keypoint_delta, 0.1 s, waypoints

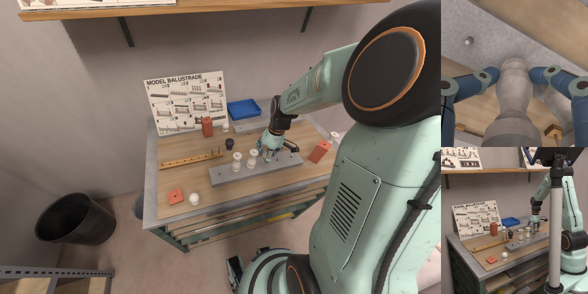R 204 541 407, 0 100 0, -97 0 -25, 35, tips 0 -26 147, 22 13 146, -22 13 146. Base. Head -14 50. Camera 646, 0 77 64, 100 0 0

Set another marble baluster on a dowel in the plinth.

R500502500486500496515500503t500510497i491494496m509493496 B499500500 E500500
